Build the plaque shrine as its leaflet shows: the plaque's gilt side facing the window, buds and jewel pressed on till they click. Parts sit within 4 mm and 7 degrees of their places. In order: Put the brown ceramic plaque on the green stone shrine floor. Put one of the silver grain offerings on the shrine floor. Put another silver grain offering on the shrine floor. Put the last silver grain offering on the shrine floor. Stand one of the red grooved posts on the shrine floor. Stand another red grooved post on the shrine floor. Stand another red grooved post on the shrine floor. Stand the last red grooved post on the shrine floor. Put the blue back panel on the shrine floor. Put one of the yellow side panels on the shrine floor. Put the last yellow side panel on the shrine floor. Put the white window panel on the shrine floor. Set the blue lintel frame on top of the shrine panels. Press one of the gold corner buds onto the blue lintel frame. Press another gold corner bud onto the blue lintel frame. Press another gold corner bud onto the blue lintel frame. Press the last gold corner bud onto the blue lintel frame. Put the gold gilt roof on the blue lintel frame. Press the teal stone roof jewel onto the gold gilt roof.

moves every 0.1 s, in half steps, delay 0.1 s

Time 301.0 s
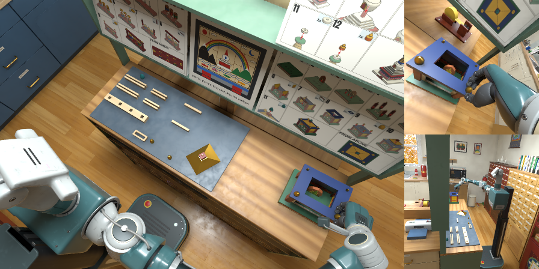C567 R597720267499600499554501584016t515530625i524561625m506561625r490543556l478542551e513675210

Rr500498507l501498506
Rm500505500l500499504
hold
Rr500500502l500500502
R497492500r500500502
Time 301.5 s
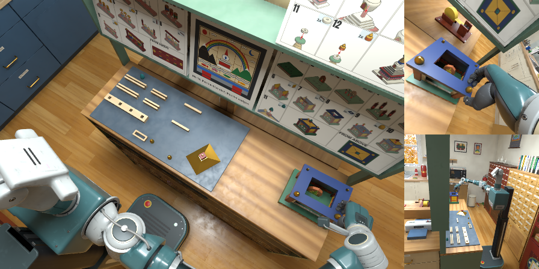C567 R597720267499600499554501584034t515522625i524571625m506571625r490540562l478540556e513675210

R497480500r500500502
R493468502r500500502l500500502
R485460505r500500502
R472458509500498500500
R453462519500492500500l501499501
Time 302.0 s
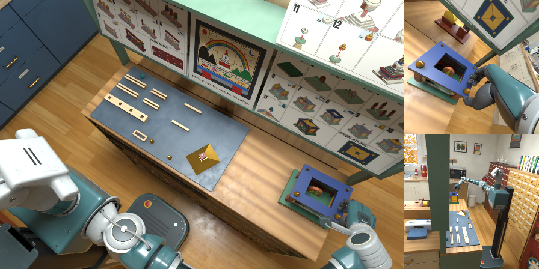C567 R596715267500600499554501584034t515522625i524571626m506571625r490540565l478540559e513675210

R434470529500484500500
R412484538500474500500
R397494546500462500500
R391504549500454500500
R391512549500450500500
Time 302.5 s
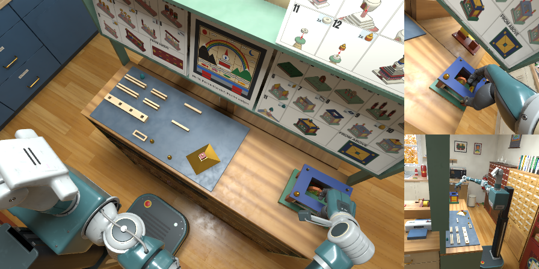C567 R578709275500600499538501592034t515522625i524571625m506571625r490540566l479539560e508671202

R394516549501448501500
R397516546501448501500
R400518546501448501500
R398518544500448500500
R395520547499448501500
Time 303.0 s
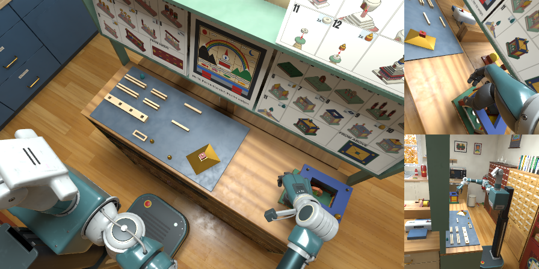C567 R552713287501600499494501600034t515522625i524571626m506571625r490540566l479539560e506670200

R390520550499448501500
R383520555501450501500
R377520555501456501500
R373522557501468501500
R370522557500480500500
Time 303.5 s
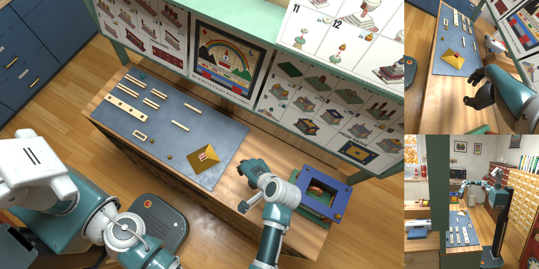C567 R523718300501600499451501587034t515522625i524571625m506571625r490540566l479539560e510673205

R370522557
R372522558
R372524558e530526556
R372526555500500503500e532528568
R374526555
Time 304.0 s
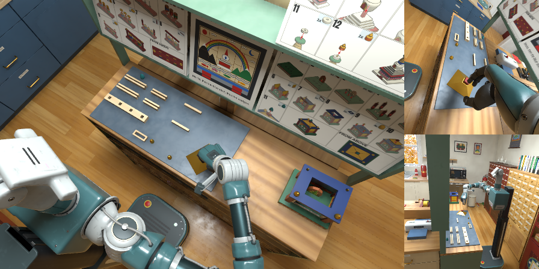C567 R491725315501600499444502583034t515522625i524571625m506571625r490540566l479539560e516679217

R380530552
R393532547
R409536538
R429536529
R447536522
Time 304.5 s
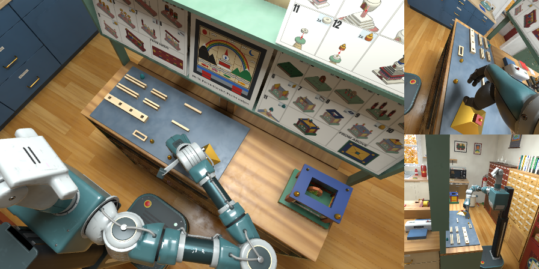C567 R462733327500600499444501583034t515522625i524571625m506571625r490540566l479539560e522690242

R462534514
R475532509
R483530506
R489528503
R493522502
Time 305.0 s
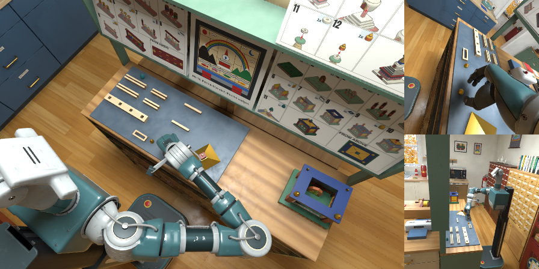C567 R453742331500600499444501583034t515522625i524571626m506571625r490540566l479539560e522697251

R497512500
R497506500
hold
hold
hold
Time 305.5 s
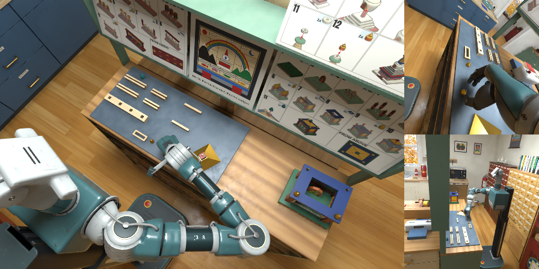C567 R453745331500600499444501583034t515522625i524571625m506571625r490540566l479539560e521699251

R496512499
R494526497
R496530499
R497526497
R499516499
R497510500
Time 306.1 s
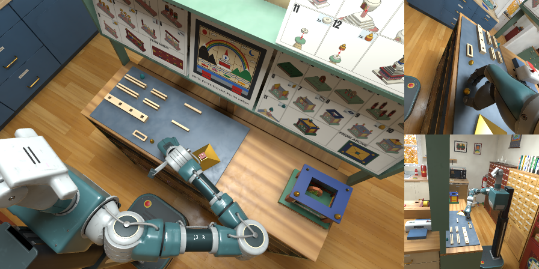C567 R453750331500600499444501583034t515522625i524571625m506571625r490540566l479539560e520701250

hold
R497502500
hold
hold
R497502500t500506500i500494500m500496501
R497504500
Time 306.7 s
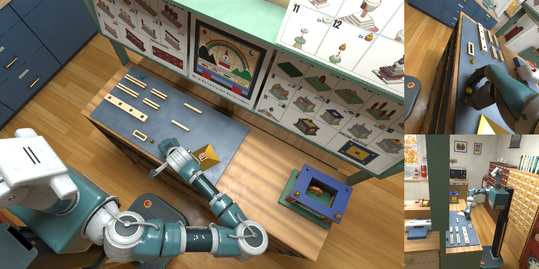C567 R453752331500600499444501583034t515522625i524571626m506571625r490540566l479539560e520702250

Rt500506500i500494500m500495500
Rt500506500i500494500m500494500
Rt500506500i500494500m500494500
Rt500507500i500494500m500495500
Rt500508499i500494499m500494499
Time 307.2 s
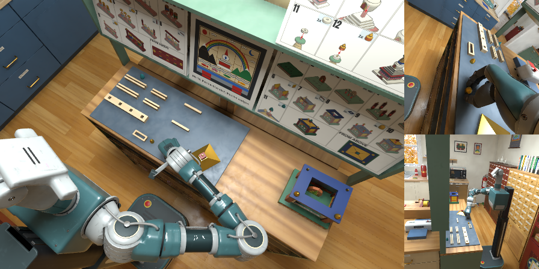C567 R453752331500600499444501583019t515528625i524561626m506563626r490540566l479539560e520702250

Rt500508499i500494500m500494500
Rt500504499i500498500
Ri499500500m500495500
Rt501507498i499497499m500499499
R497502500t501511497i499494498m500498498r500500498l500500498
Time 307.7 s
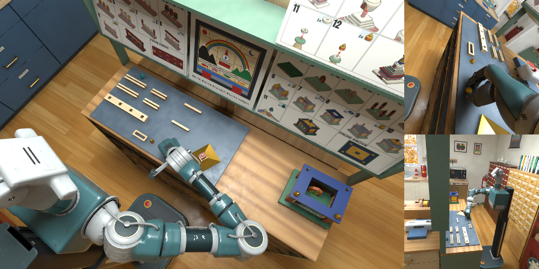C567 R453752331500600499444501583012t515531625i524558626m506557626r490540566l479539560e520702250

Rt501513497i499493498m500497498r500500497l501500497
hold
R497500500t501511497m500496498r500500497l501501497
R499488499r500500497
R501474499
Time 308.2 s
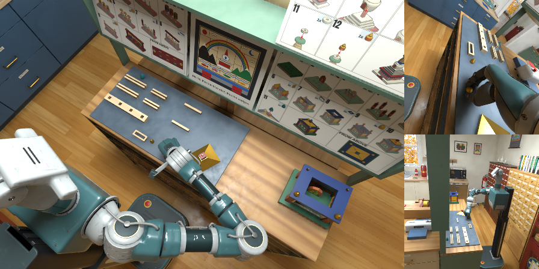C567 R453752331500600499444501583010t514533625i525558626m506557625r490540563l479539556e520702250

R511462494r500500497l500500498
R524462486500504500500
R540462480500512500500e505458450
R556460476500520500500t502510497r500501497l500501498e503450432
R574460468500532500500
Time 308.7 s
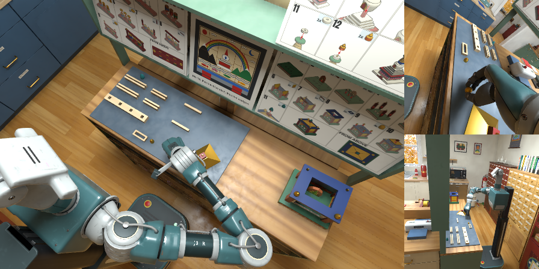C567 R460743328500600500449500586010t514533625i525558626m506557625r491540559l479540554e521696245

R585462462500540500500
R592462460500546500500r499501499l500501499
R594466462499548499500
R591470464499550499500
R587472466499550499500r500501499l500501499
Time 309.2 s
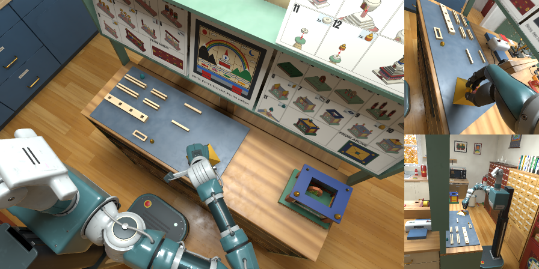C567 R483734319500600499484500599010t515533625i525558626m506557625r490542557l478541552e518683221

R585474467500550500500
R584474472500550500500
R583474473499550499500
R581474478499550499500
R581476478500550497500
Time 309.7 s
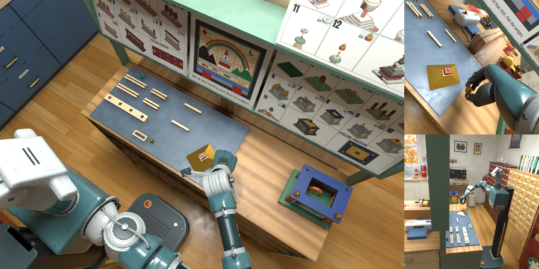C567 R506727311499600499529501596010t515533625i525558626m506557625r490542556l478542551e511674207

R581476480500550497500
R583474482499550499500
R583474485500550500500
R584474486500550500500
R587476486499550499500
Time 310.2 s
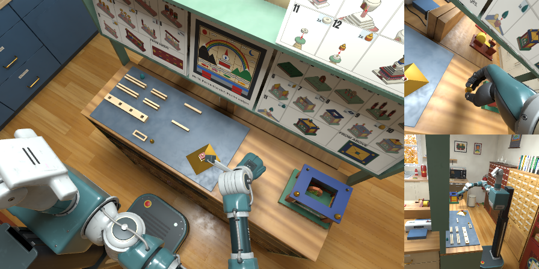C567 R528721307500600500568501573010t515533625i525558626m506557625r490542556l478542551e510673206

R590474489499550499500
R592474490499548499500
R597474490499548499500
R602476491499548499500
R602480494499546499500i498492497r500501500e527512550
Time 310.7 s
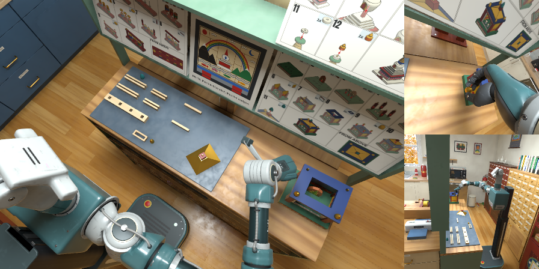C567 R553714304499600499593501537010t515533625i525558626m506557625r490542556l478542551e514676213

R596486500499540499500
R585492503500530497500
R568502506500522497500
R550506508500512497500
R533510512
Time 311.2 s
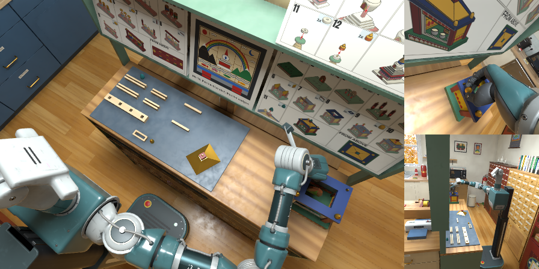C567 R576713305499600499600501508010t514532625i525557626m506557625r490543556l478542551e520679226

R520512511
R510512510
R504510507
R500508503
R497504500
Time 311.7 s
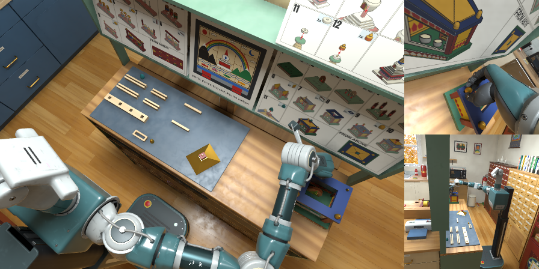C567 R581716307500600499600500508010t514532625i525557626m506557625r490543556l478542551e521681230

R496502499
hold
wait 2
R499500499
R499504499503500500500
R497508497
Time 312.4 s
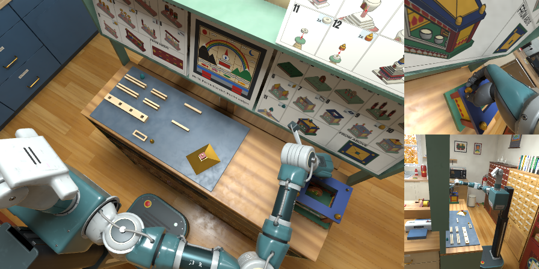C567 R581717307500600499600500508010t514532625i525557626m506557625r490543556l478542551e521681230

R497506497
R497506500
R497506500
R497508500
R496506499
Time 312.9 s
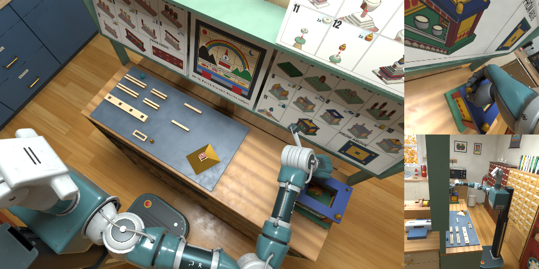C567 R581719307500600500600500508010t514532625i525557626m506557625r490543556l478542551e521682229

R496506499
R497508500
R497508500
R497498500
hold
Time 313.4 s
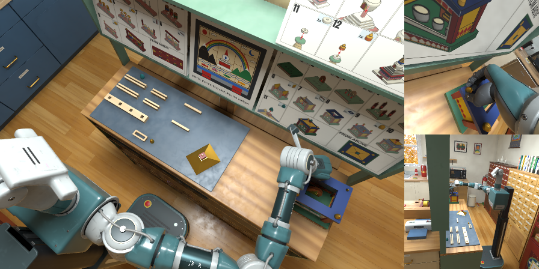C567 R581720307500600501600500508010t514533625i525557626m506557625r490543556l478542551e521682229

R497498500
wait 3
Rt501505499i499497499m500499500
Rt501500500i500499500m500499500
Rt500499500i500501500m500501500
Rt500498500i500502500m500502500
Rt500498500i500502500m500503500
Rt500497500i500503500m500503500
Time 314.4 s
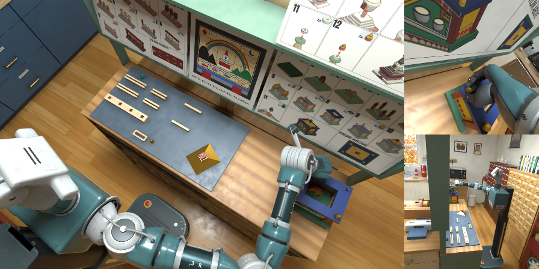C567 R581720307500600500600500508014t514530625i525560626m506559625r490543556l478542551e521682229

Rt500493500i500510500m500510500r500498503l501498502
Rt500492500i499515499m500511500r500497504l500499502
Ri499510499r500498506l500499504
Rt501497500i499504500r500499504l500499503
Rl501497504
Ri500499500r500500502l501498503
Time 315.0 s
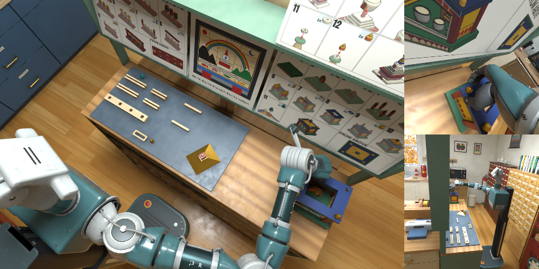C567 R581720307500600500600500508035t514522625i524573625m506571625r490540562l478541554e521682229

R496490499i500499500r500500502l501499504
R496478499r500500502
R493466496r500500502
R487458493r500500502
R474452492
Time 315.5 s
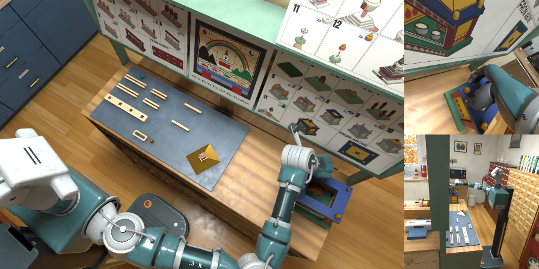C567 R580716306500600500600500508035t515522625i524571625m506571625r490540565l479539559e521681229

R459448494500496500500
R438450499500486500500
R414460510501472501500
R397474519503462500500
R392488525504454501500
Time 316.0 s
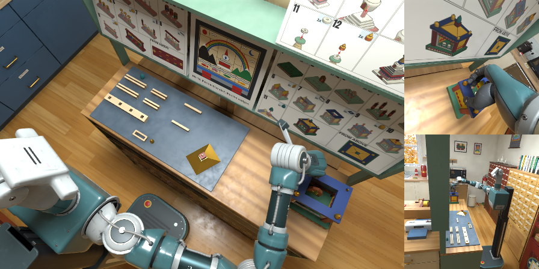C567 R568705306500600501598500518034t515522625i524571625m506571625r490540566l479539559e519678224

R393500529503450503500
R398508530503448503500
R403512530503448503500
R406514530504448504500
R408516531504448504500
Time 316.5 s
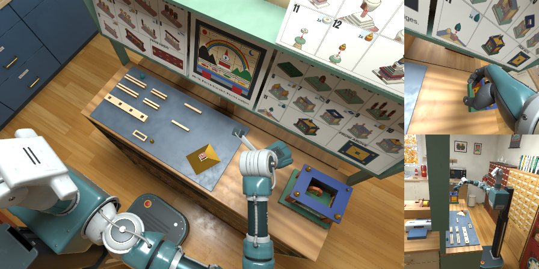C567 R542705313498600503582500557034t515522625i524571625m506571625r490540566l479539559e516677217

R408516531504448504500
R406518533503448503500
R402518534503448503500
R394520537503450506500
R384520539503450506500e514508532
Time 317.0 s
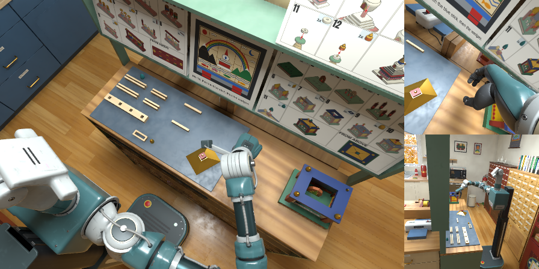C567 R518709321494600503548500588034t515522625i524571625m506571625r490540566l479539559e517678217

R375520542502458504500
R371522544500474503500
R367526545500488503500
R366524544
R366524544500498500500e515536627
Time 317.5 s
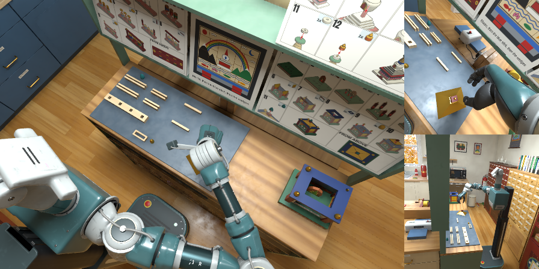C567 R487715332490599502519500598034t515522625i524571625m506571625r490540566l479539559e522684234

R367526543e503534643
R370528542
R377534541
R387540536
R403546530
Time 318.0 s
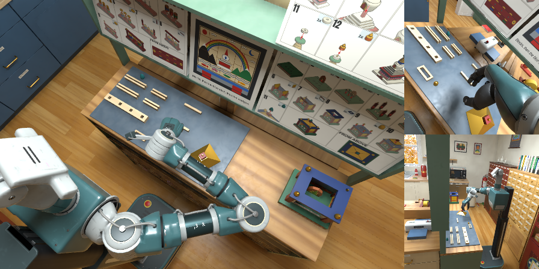C567 R453723343490599502519500598034t515522625i524571625m506571625r490540566l479539559e520694272

R423548524
R441550519
R458550513e474530528
R471548508
R479544505
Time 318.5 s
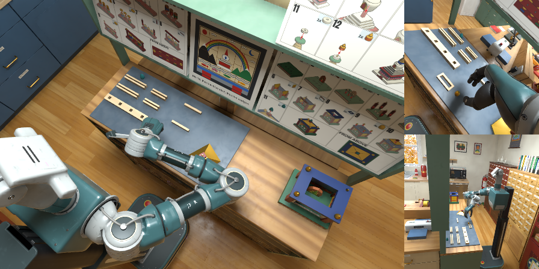C567 R435735349490599502519500598034t515522625i524571625m506571625r490540566l479539559e510705290

R486540503
R493530502
R497520500
R499510499
R499506499
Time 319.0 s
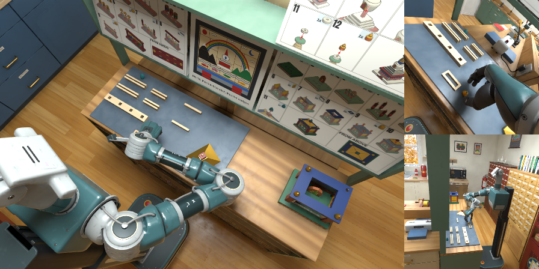C567 R432744350490599502518500598034t515522625i524571625m506571625r490540566l479539559e507710290

R497502500
hold
hold
hold
R500512500
R503524500
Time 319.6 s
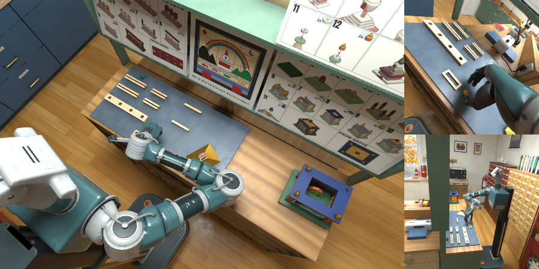C567 R432745350490599502518500598034t515522625i524571625m506571625r490540566l479539559e507710290

R501528499
R499522499
R497516500
R497510500
hold
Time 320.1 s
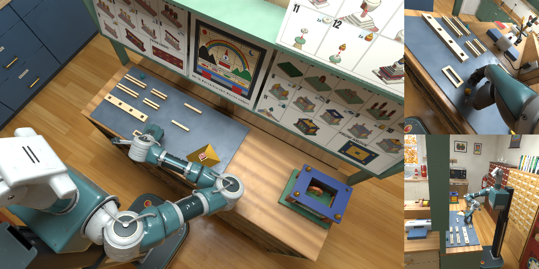C567 R433751350490599502519500598034t515522625i524571625m506571625r490540566l479539559e507713287

R497502500
hold
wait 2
R497502497t500507500i500495500m500495500
hold
R497502497t500507500i500494500m500495500
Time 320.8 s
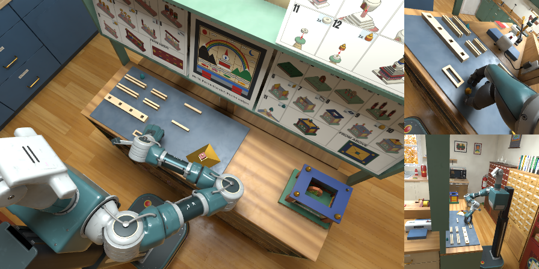C567 R433752349490599502518500598029t515524625i524569626m506569625r490540566l479539559e507714287

Rt500506500i500494500m500495500
Rt500505500i500494500m500495500
R497500500t500506500i500494500m500495500
Rt500506500i500494500m500495500
Rt500501500i500496500m500495500
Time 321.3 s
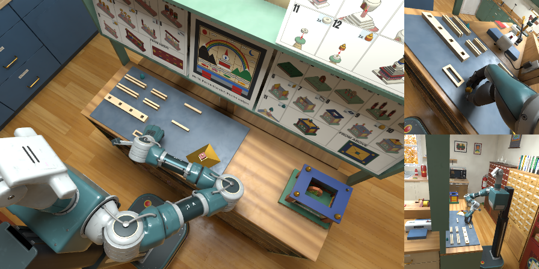C567 R433752349490599502518500598013t515533625i524561626m506561625r490540566l479539559e507714287

Rt500501499i500499499m500495500
Rt500507498i499496499m500498499
Rt501513496i499495498m500498498r500500497l500501498
Rt501511497i499496499m500500498l500500497
Rm500498499
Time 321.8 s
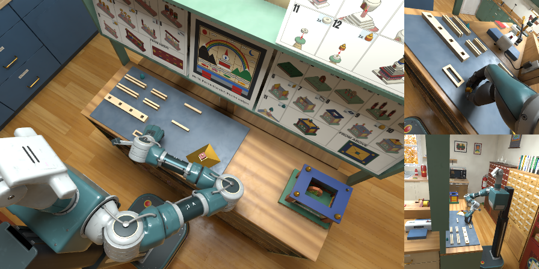C567 R433752349490599502518500598011t515534625i524560626m506559625r490540564l479539558e507714287

Rt501508498i499495499m500497499r500500497l500500498
R497498500r500500497l501501498e503492503
R499486499
R503472497i499494498r500501498l500501498
R515464495
